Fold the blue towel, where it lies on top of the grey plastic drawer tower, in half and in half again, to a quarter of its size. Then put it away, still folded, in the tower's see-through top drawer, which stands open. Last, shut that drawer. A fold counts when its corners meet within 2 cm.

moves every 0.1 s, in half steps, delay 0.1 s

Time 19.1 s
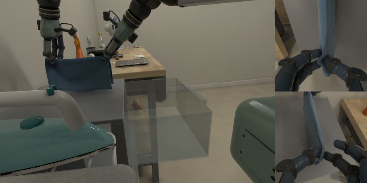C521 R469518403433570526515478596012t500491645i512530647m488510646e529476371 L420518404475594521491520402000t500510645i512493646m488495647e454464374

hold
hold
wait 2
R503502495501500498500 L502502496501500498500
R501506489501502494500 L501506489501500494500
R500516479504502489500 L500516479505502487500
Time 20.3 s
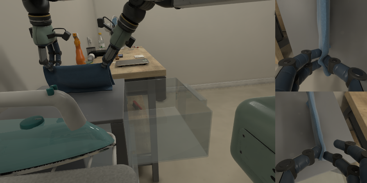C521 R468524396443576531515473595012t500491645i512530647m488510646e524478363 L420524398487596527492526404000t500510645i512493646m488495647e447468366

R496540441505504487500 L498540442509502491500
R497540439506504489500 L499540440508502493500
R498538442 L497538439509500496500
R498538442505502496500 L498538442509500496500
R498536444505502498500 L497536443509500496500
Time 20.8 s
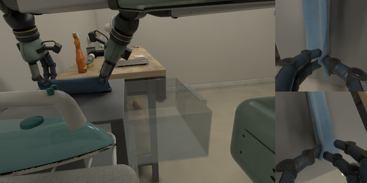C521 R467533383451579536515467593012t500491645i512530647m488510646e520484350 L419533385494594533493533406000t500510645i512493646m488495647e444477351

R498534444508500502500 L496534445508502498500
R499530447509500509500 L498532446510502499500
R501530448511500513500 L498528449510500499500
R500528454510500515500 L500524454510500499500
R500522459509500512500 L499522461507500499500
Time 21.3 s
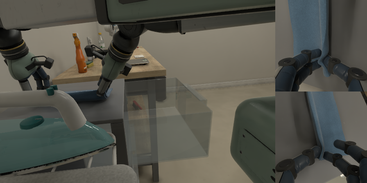C521 R467541372449576540517463591012t500491645i512531647m488510646e521493337 L418541374496592540493540409000t500510645i512493646m488494647e443485337

R500516470506500510500 L498516470504500500500
R500510479505500507500 L500510479504500500500
R501506489
hold
hold
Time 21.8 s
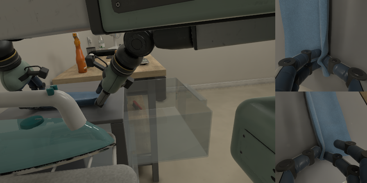C521 R466545366444570544519459589012t500491645i512530647m488510646e524499329 L418545367497590544493544410000t500509645i512493646m488494647e443489330

hold
hold
hold
R501498503
L501498503
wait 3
Rt500487500i500490500m500511500 Lt500479489m500518491
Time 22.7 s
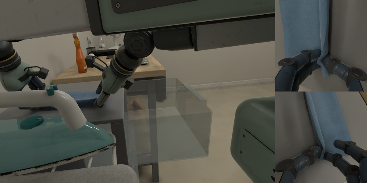C521 R466545366444570544519459589012t500491645i512530647m488510646e524499329 L418545368497590544493544410000t500509645i512493646m488494647e443489330

Rt500478500i500495500m500519500 L501496498t500489494i500507496m500508495
R503498499t500477499m500520500 Lt500507499i500490500m500490499
Rt500490500m500510500 Lt500520500i500479500m500477499
Rt500497500m500501500 Lt500523501i500477501m500478500
Li500483500m500481500
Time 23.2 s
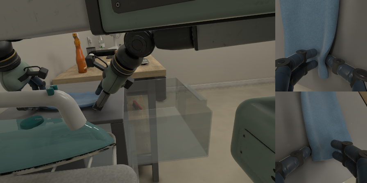C521 R466544366443570544520459589037t500472645i512525647m488528646e524499329 L418544367497590544493544410022t500521645i512481646m488482646e443489330

Rt500499501 Li500492500m500492500
Rt500499501 Lt500508501i500498500
Lt500508501
R500498500t500499501 L501502498t500508501
R501498498 L502502496t500508501
R500498496t500499501 L501502494t500509502
R499498493 L500500491
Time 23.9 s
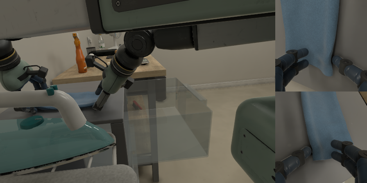C521 R466544365443570544519459589035t500474645i512525647m488526646e524499329 L418544367497590544493544410042t500529644i512469647m488470646e443488330

R500496491 L500500491t500509502
R502492492 L500498491t500509502
R505484491 L500490491t500509502
R509474491 L501480489
R515464493t500500499 L503466490500498500500t500507501
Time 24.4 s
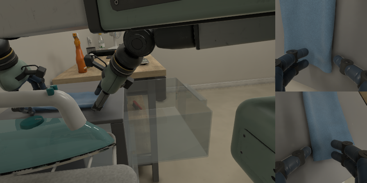C521 R466543364444570544519459589035t500473646i512525647m488526646e524498328 L418543366497590544493544410046t500532646i512469647m488470646e443488328

R527458497497498501500 L506454494498496499500t500501500
R546460507495496502500 L511452501496488498500t500495499
R566468520493494501500 L515458506496480495500t500494499
R589482533490494501500 L520468513493470492500t500495499
R605492541487492502500 L524476515491464491500
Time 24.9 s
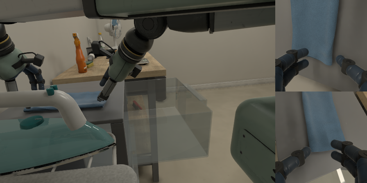C521 R473536364442571541518461590035t500473645i512525647m488526646e532492329 L419535365495590543499543410048t500535646i512469647m488470646e445481328

R614498546485490503500 L526480519491458491500t500498500
R617502548485490503500 L527482522491456491500t500499500
R617502548485490503500 L527484522490456490500
R619504549486490501500 L527484522491456488500
R619504549486490501500 L527484522491456488500
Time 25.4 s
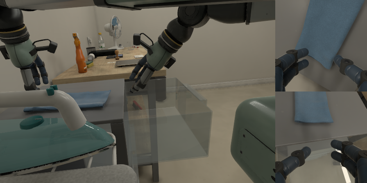C521 R496536373439573530512471595035t500473645i512525647m488526646e555490341 L424531368490593535529536411045t500532646i512469647m488470646e451476335

R619504549485490503500 L529484523490456490500
R619504549485490503500 L528484520490456490500
R618504551485488503500 L527484522490456490500
R618504551484488500500 L528484520491456488500
R617504548484490500500 L527484522491458488500
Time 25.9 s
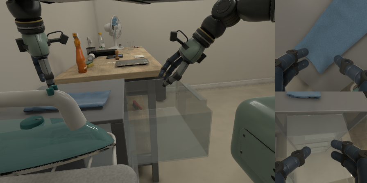C521 R521537384436575517505482598035t500473645i512525647m488526646e578490355 L429529372489596524560526424045t500532646i512469647m488470646e457472344

R617504548486490501500 L527484522491458491500
R617504548485490503500 L527484522491456491500
R615506547485490503500 L528484520490456490500
R610512544485490503500 L527484522491456488500
R593530537487492502500 L525484521491456488500
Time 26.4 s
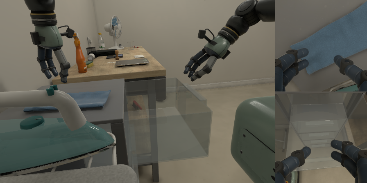C521 R546538394434575503498493600035t500473645i512525647m488526646e598491370 L434526377490598514583516446045t500532646i512469647m488470646e460469353

R575548530490494501500 L527484522491456488500
R551572519495496502500 L525484521490456490500
R531590510498498504500 L525484521490458490500
R518604505500498504500 L524486518491460491500
R512608502500500504500 L521486516493466492500
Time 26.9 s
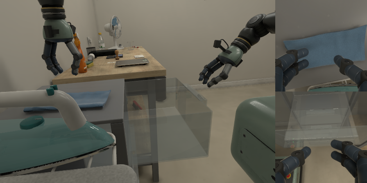C521 R561550400432573495493500600035t500473645i512525647m488526646e610501379 L440523381495600505597506475045t500532646i512469647m488470646e461465362

R511602501500500504500 L517490511495474493500
R509590500 L511492508496482495500
R507568499499500502500
R504546500
R503524499
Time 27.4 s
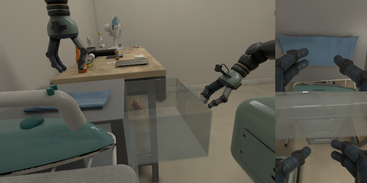C521 R563571400430571495493500600035t500473645i512525647m488526646e613519381 L443521383500600500600500493045t500532646i512469647m488470646e461464366

hold
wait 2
L502498501
hold
L500502500
L499510497500498500500
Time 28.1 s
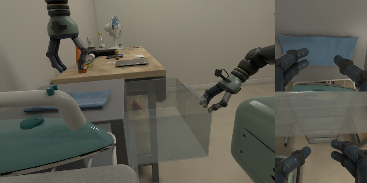C521 R563574400430571495493500600035t500473645i512525647m488526646e613522381 L443521384500600500600500494045t500532646i512469647m488470646e461464367

L497524494
L494542490
L492556489499498502500
L492564486501496503500
L492566486501496503500
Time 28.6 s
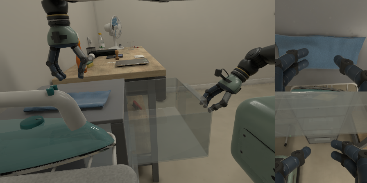C521 R563574400430571495493500600035t500473645i512525647m488526646e613522381 L442529382500600500600500495045t500532646i512469647m488470646e460469365

L492564486501496503500
L492556489
L494544490
L495534493
L498528495
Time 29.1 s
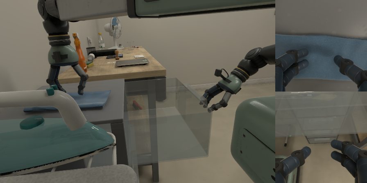C521 R563574400430571495493500600035t500473645i512525647m488526646e613522381 L440542379498600500600502497045t500532646i512469647m488470646e460480363

L499520497
L499514497
hold
hold
hold
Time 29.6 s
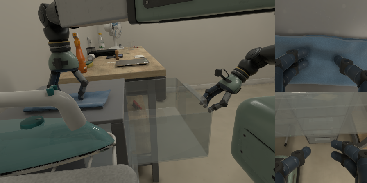C521 R563574400430571495493500600035t500473645i512525647m488526646e613522381 L439545379498600500600502497045t500532646i512470647m488470646e459484362

hold
Rt500511500i500488500m500488500 Lt500495500i500505500m500505500
hold
Rt500511500i500488500m500488500 Lt500495500i500505500
Rt500504500i500494500m500495500 Lt500495500i500505500m500505500
Rt500504500i500496500m500496500 Lt500495500i500505500
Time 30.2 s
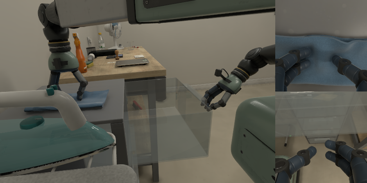C521 R563574400430571495493500600013t500484645i512514647m488514647e613522381 L439545379498600500600502497036t500527646i512474647m488474646e459484362

Ri500498499m500498499 Lt500495500i500505500m500505500
Rt500506498i500495498m500495498 Lt500495500i500505500m500505500
Rt500501500i500498500m500498500 L502502501t500495500i500505500
Rt500503499i500497499m500497499 Lt500495500i500505500m500505500
Rt500500501i500501500m500501500 Lt500495500i500505500m500505500
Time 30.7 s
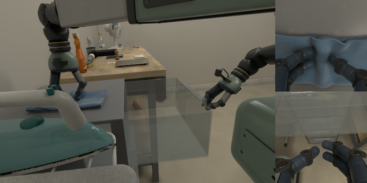C521 R563574400430571495493500600004t500488644i512509646m488510646e613522381 L439545379498600500600502497023t500521646i512480647m488480646e459484362

Rt500499501i500502501m500502501 Lt500495500i500505500
Lt500495500i500505500m500505500
Ri500502501 Lt500495500i500505500m500505500
Lt500494500i500506500m500505500
Lt500494500i500506500m500505500
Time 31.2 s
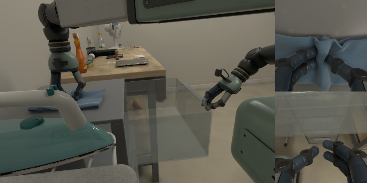C521 R563574400430571495493500600006t500488645i512511647m488511647e613522381 L439545379498600500600502497012t500515646i512485647m488486647e459484362

Lt500498499i500507499m500506500
Li500505499m500506500
Li500503499m500507499
Lm500507499
Lt500499500m500508499
hold
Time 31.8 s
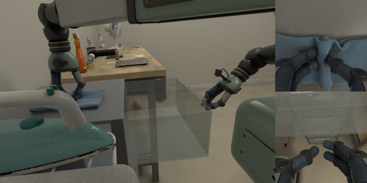C521 R563574400430571495493500600007t500488645i512511647m488511647e613522381 L439545379498600500600502497009t500515646i512487648m488490648e459484362

Lt500496498i500505498m500504498
Lt500491496i500508497m500507496
L503502499t500488495i500511496m500509495
L503494499
L500482500
L499464502t500489496
L499446502501500498500
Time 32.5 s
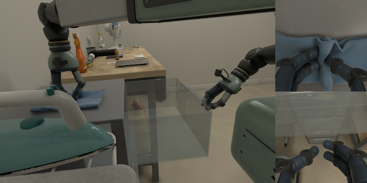C521 R563574400430571495493500600007t500488645i512511647m488511647e613522381 L439545379498600500600502497005t500514645i512490647m488493647e459484362

L496434503501500503500
L493430505500500509500
L487428511500500521500
L482428515501500532500
L480430516501500539500
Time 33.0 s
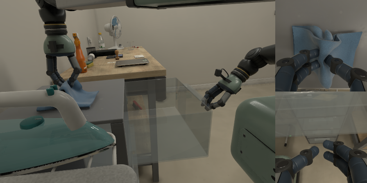C521 R563574400430571495493500600007t500488645i512511647m488511647e613522381 L438532380494600500600506497005t500514645i512490647m488493647e460473363

L479436518501500544500
L478446515502500547500
L481458514501500548500
L483468514502500547500
L486476513502500547500
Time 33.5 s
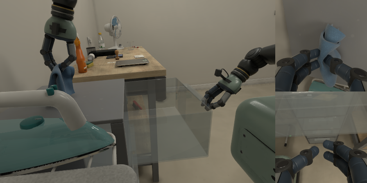C521 R563574400430571495493500600007t500488645i512511647m488511647e613522381 L432519383463593501593537498004t500513645i512491647m488492647e472466365

L488482509503500540500
L493486508502500530500
L495490504501500519500
L498494504
L500496500500500504500
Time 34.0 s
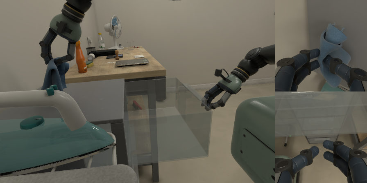C521 R563574400430571495493500600007t500488645i512511647m488511647e613522381 L429515385440580502580560498004t500512645i512491647m488492647e482470365

L502498501
hold
hold
hold
hold
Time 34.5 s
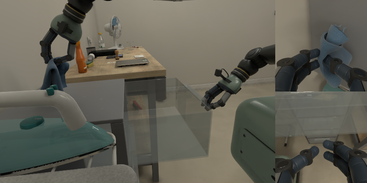C521 R563574400430571495493500600007t500488645i512511647m488511647e613522381 L429515385439579501579561498003t500512645i512491647m488492647e482470365

R500500500 L501498498
hold
hold
L500498500
R501498498
hold
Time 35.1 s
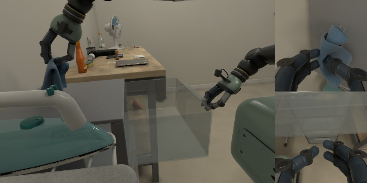C521 R563574400430571495493500600007t500488645i512511647m488511647e613522381 L428515385439579501579561498003t500512645i512491647m488492647e482470365

hold
hold
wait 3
L504502500500500504500t500493497i500507497m500508496
L507506499501500510500t500494498i500505498m500507497
L514516499501500519500t500495499m500506498
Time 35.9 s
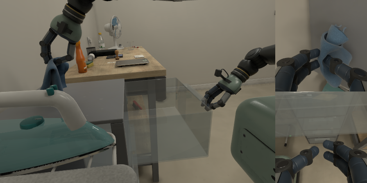C521 R563574400430571495493500600007t500488645i512511647m488511647e613522381 L428515385438579501579562498004t500512645i512491647m488492647e482470365

L520524497501500528500t500496499i500504498
L526534498501500535500m500506498
L532540499501500539500t500497499m500506498
L539540499502500538500
L546540500501500532500i500504499m500505498
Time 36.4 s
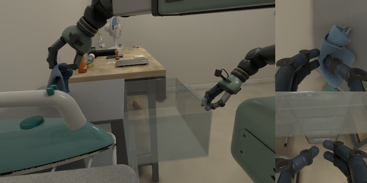C521 R563574400430571495493500600007t500488645i512511647m488511647e613522381 L432521385424565502565576499005t500512645i512490647m488491648e493482364

L551538498501500523500
L557538497501500514500
L561538497501500507500
L563536498
L563536498499500497500
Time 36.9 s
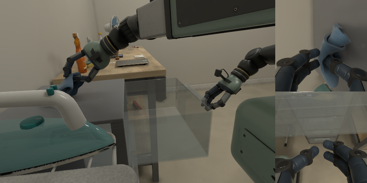C521 R563574400430571495493500600007t500488645i512511647m488511647e613522381 L443529385414551502551586499005t500512645i512490647m488491648e508495362

L563534498499500493500
L561532497500500488500
L560530499499500486500t500497499
L557528497499500481500
L554526498499500477500
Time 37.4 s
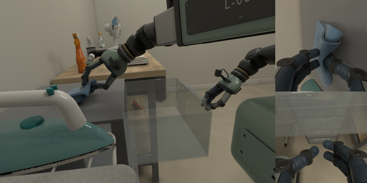C521 R563574400430571495493500600007t500488645i512511647m488511647e613522381 L456537384417555502555583499005t500513645i512490647m488491648e518499361

L547520498498500474500
L539516499499500477500
L530512500499500481500
L521508500500500487500
L512504500500500491500
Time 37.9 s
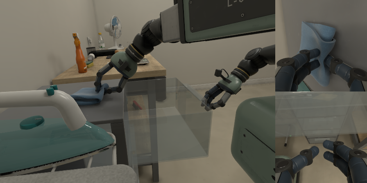C521 R563574400430571495493500600007t500488645i512511647m488511647e613522381 L466542384427568502568573498005t500513646i512490647m488491648e521497360

hold
hold
hold
Lt500497499i500503499
Lt500505500i500494500m500495500
L503498499t500519501i500479501m500478501
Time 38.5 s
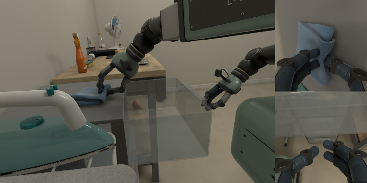C521 R563574400430571495493500600007t500488645i512511647m488511647e613522381 L467543384429571502571571498006t500514646i512490647m488492648e520497360

Lt500528500i500475500m500469499
Lt500525499i500473499m500475499
Lt500521499m500482498
Lt500521500
L502504501t500522500
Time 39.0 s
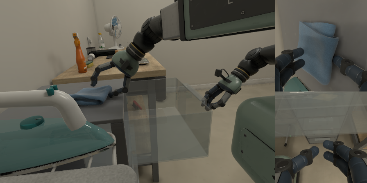C521 R563574400430571495493500600007t500488645i512511647m488511647e613522381 L467542384429571502571571499054t500531644i512460647m488460647e521496360

Lt500524501
Lt500526500
Lt500527500
Lt500528500
Lt500530500
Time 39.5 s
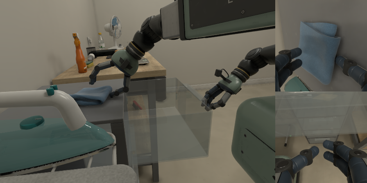C521 R563574400430571495493500600007t500488645i512511647m488511647e613522381 L467542384429571502570571499061t500535643i512457647m488457647e521496360

Lt500531499
Lt500532499
Lt500533498
Lt500535498
hold
Lt500536497
hold
Lt500536496
Lt500537496
hold
Lt500537496
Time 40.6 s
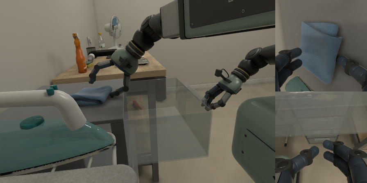C521 R563574400430571495493500600007t500488645i512511647m488511647e613522381 L467541384429570502570571499064t500539644i512457647m488457647e520495360

hold
Lt500538496
hold
hold
Lt500538495
hold
hold
Lt500538495
hold
hold
Lt500539495
hold
Lt500539494
hold
hold
Lt500539494
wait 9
Lt500538495
hold
L507518499
L509518500
L512516500
L513514500
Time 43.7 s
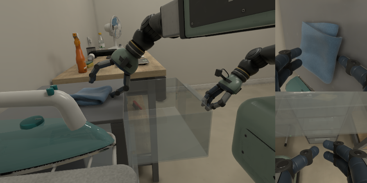C521 R563574400430571495493500600007t500488645i512511647m488511647e613522381 L467540384429570502570571499066t500541644i512457647m488457647e521495360

L513514500t500537495
L513510500
L513502500t500535495
L513492500
L510482503498500495500t500531495
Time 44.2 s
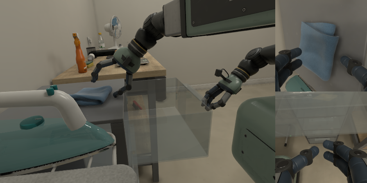C521 R563574400430571495493500600007t500488645i512511647m488511647e613522381 L469540384429571502571571499071t500545644i512457647m488457647e522494360

L504472505499500490500t500526496
L498468508498498483500t500518497
L490468510498498474500t500506499
L483468514499500465500t500484504
L477472517500500459500t500475504
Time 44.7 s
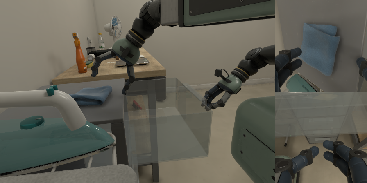C521 R563574400430571495493500600007t500488645i512511647m488511647e613522381 L470534385436577501577564498098t500572641i512457647m488457647e519486362

L474476518499500456500t500477503
L473478520500500454500t500486501
L477478517498500458500t500493500
L480480516500502463500
L486484513499500472500
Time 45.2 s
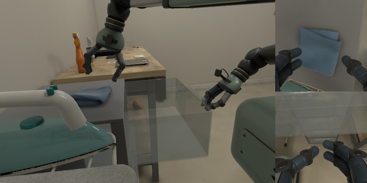C521 R563574400430571495493500600007t500488645i512511647m488511647e613522381 L465530389464593501593536498071t500546646i512457647m488457647e501475367

L491490509500500479500
hold
L497496501
hold
hold
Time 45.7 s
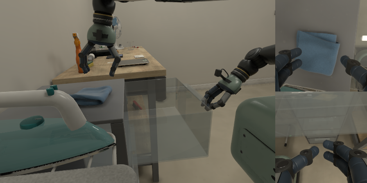C521 R563574400430571495493500600007t500488645i512511647m488511647e613522381 L463528391477597501597523498070t500544645i512457647m488457647e492471370

hold
L502508496
L501518494500502500500
L502534488499504502500
L500548484501508503500
L502556480500508504500
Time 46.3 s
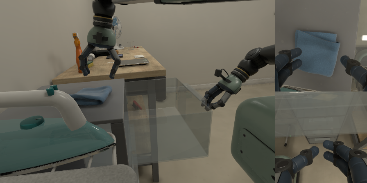C521 R563574400430571495493500600007t500488645i512511647m488511647e613522381 L463530390477597501597523497070t500544645i512457647m488457647e492473369

L500558479500508504500
L501550482
L501540485
L501528489
L501516494
